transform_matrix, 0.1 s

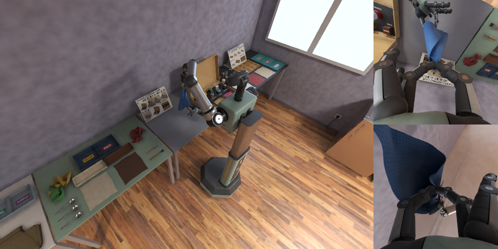R 593 68 267, 39 71 59, -88 48 0, 0, tips 0 -11 143, 23 95 135, 0 5 143, -23 96 135. L 617 88 538, 13 3 -99, -25 97 0, 0, tips 0 8 143, 23 -77 145, 0 -4 144, -23 -77 145. Base. Camera -470 998 1618, 49 -42 -76, -66 -75 -1
right matrix: 0.280 -0.879 0.386 0.593 0.514 0.477 0.713 0.068 -0.811 -0.001 0.585 0.267; gripper: 0.000; thumb: 0.000 -0.011 0.143; index: 0.023 0.095 0.135; middle: 0.000 0.005 0.143; ring: -0.023 0.096 0.135
left matrix: -0.960 -0.246 0.134 0.617 -0.244 0.969 0.034 0.088 -0.138 0.000 -0.990 0.538; gripper: 0.000; thumb: 0.000 0.008 0.143; index: 0.023 -0.077 0.145; middle: 0.000 -0.004 0.144; ring: -0.023 -0.077 0.145
base: 0.000 0.000 0.000

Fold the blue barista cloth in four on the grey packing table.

right matrix: 0.280 -0.879 0.386 0.592 0.514 0.477 0.713 0.069 -0.811 -0.001 0.585 0.267; thumb: 0.000 0.004 0.135; index: 0.023 0.091 0.138; middle: 0.000 -0.017 0.131; ring: -0.023 0.091 0.138
left matrix: -0.960 -0.247 0.134 0.617 -0.244 0.969 0.035 0.088 -0.139 0.001 -0.990 0.538; thumb: 0.000 -0.007 0.134; middle: 0.000 0.019 0.129; ring: -0.023 -0.078 0.145
